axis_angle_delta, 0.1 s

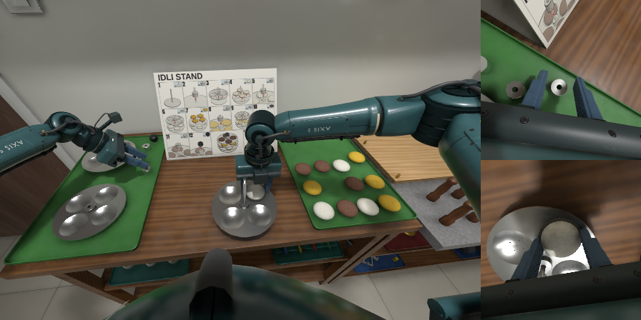R 430 -86 51, 0 0 -100, 1 -100 0, 54. L 581 263 60, 21 -58 -79, -94 -34 0, 39. Base. Camera 111 -9 479, 72 -8 -69, -11 -99 0

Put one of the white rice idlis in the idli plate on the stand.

right position: 0.0 0.0 0.0; rotation: -0.13 -0.99 0.02 0.5; gripper: 5.9
left position: 0.0 0.0 0.0
base: 0.0 0.0 0.0
